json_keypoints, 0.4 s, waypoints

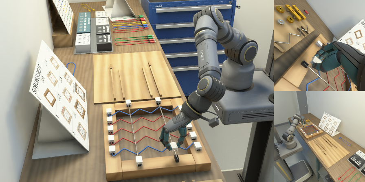R 424 397 87, 0 0 -100, 100 -1 0, 14, tips 12 25 104, 21 51 105, 6 52 105. Base. Camera 619 1151 743, -10 -86 -51, -99 12 -2
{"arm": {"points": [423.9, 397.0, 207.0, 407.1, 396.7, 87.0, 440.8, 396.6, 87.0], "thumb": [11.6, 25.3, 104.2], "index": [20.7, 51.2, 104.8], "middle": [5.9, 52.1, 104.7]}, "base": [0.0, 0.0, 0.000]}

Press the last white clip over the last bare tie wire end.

{"arm": {"points": [417.9, 408.7, 197.6, 408.2, 409.0, 77.6, 428.2, 408.9, 77.6], "thumb": [14.1, 42.9, 98.2], "index": [19.3, 43.7, 102.1], "middle": [5.1, 43.4, 101.1]}, "base": [0.0, 0.1, 0.000]}
